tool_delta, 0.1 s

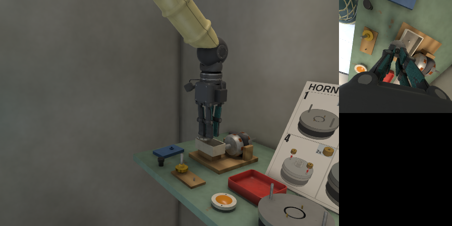R 119 251 746, 0 100 -1, 76 1 65, 13. Camera 367, 0 26 97, 100 0 0

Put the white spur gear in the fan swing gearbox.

R516526507499501515494
